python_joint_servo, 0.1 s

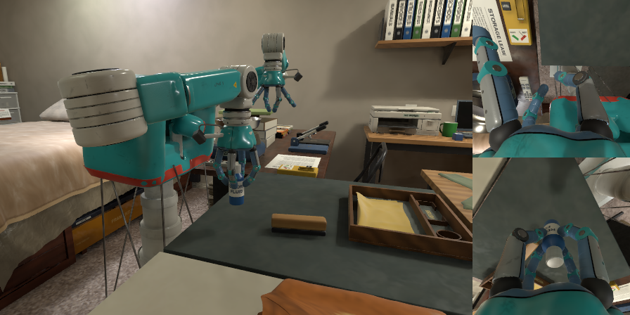R joints 76 64 -56 127 96 -97 -16, 369 -218 894, 0 0 -100, -8 100 0, 27, tips 0 -18 123, 22 0 123, 0 23 123, -19 0 122. L joints 97 69 -53 124 -62 103 39, 337 210 1026, 1 0 -100, 72 -69 1, 18, tips 0 16 123, 94 0 110, 0 -16 123, -93 0 111. Torso joints 333. Base. Camera 589 -802 1095, -34 91 -23, 93 36 0
right.servo_j([1.324, 1.124, -0.972, 2.218, 1.670, -1.691, -0.278])
right.gripper.move(0.027)
right.move_thumb(0.000, -0.018, 0.123)
right.move_index(0.022, 0.000, 0.123)
right.move_middle(0.000, 0.023, 0.123)
right.move_ring(-0.019, 0.000, 0.122)
left.servo_j([1.690, 1.198, -0.931, 2.172, -1.086, 1.796, 0.678])
left.gripper.move(0.018)
left.move_thumb(0.000, 0.016, 0.123)
left.move_index(0.094, 0.000, 0.110)
left.move_middle(0.000, -0.016, 0.123)
left.move_ring(-0.093, 0.000, 0.111)
torso.move(0.333)
base.move(0.000, 0.000, 0.000)

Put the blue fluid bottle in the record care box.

right.servo_j([1.363, 1.098, -0.964, 2.143, 1.693, -1.721, -0.348])
right.gripper.move(0.012)
right.move_thumb(0.000, 0.000, 0.113)
right.move_index(-0.003, 0.000, 0.109)
right.move_middle(0.001, -0.003, 0.110)
right.move_ring(0.003, 0.000, 0.110)
left.gripper.move(0.019)
left.move_index(0.097, 0.000, 0.108)
left.move_ring(-0.096, 0.000, 0.108)
